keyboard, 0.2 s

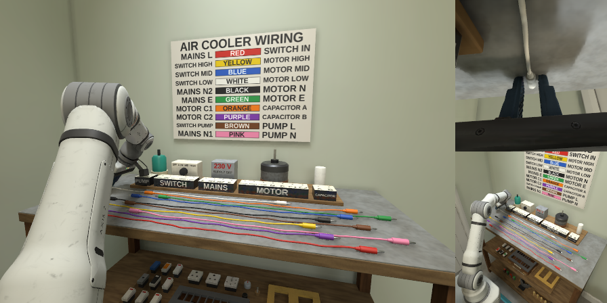R -434 232 799, -62 77 16, -25 0 -97, 17. Camera 248, 0 14 99, 100 0 0

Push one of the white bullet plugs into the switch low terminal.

> x17
